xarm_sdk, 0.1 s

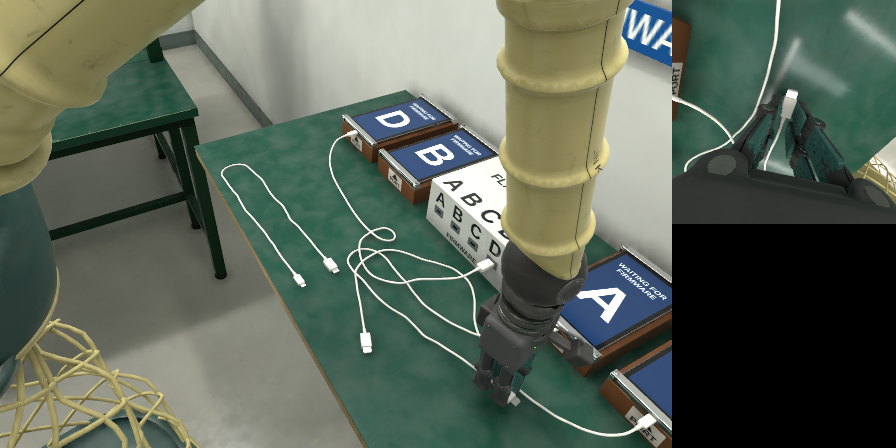R 576 -528 866, 0 0 -100, -100 2 0, 15. Base. Camera 158 -675 1503, 48 57 -67, 76 -65 0
arm.set_servo_cartesian([575.7, -527.8, 865.5, -179.9, 0.0, -90.9])
arm.set_gripper_position(115)
base.move(0.0, 0.0, 0.0)

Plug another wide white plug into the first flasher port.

arm.set_servo_cartesian([588.8, -482.1, 893.9, -180.0, -0.1, -80.5])
arm.set_gripper_position(3)
base.move(-0.1, 0.0, 0.0)
